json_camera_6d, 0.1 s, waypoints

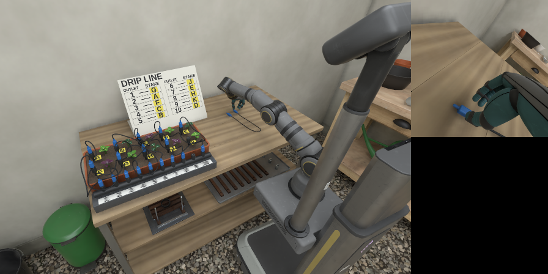R 184 -178 1295, -7 68 73, 89 -28 35, 20, tips 13 23 104, 18 55 105, 3 56 105. Base. Camera 1544, 0 -78 -63
{"arm": {"position": [0.184, -0.178, 1.295], "rotation": [-0.444, -0.674, 0.591, 0.893, -0.281, 0.351], "gripper": 0.020, "thumb": [0.013, 0.023, 0.104], "index": [0.018, 0.055, 0.105], "middle": [0.003, 0.056, 0.105]}, "base": [0.000, 0.000, 0.000]}

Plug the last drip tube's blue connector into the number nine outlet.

{"arm": {"position": [0.183, -0.179, 1.299], "rotation": [-0.445, -0.677, 0.586, 0.892, -0.282, 0.352], "gripper": 0.020, "thumb": [0.013, 0.023, 0.104], "index": [0.018, 0.055, 0.105], "middle": [0.003, 0.056, 0.105]}, "base": [0.000, -0.001, 0.000]}
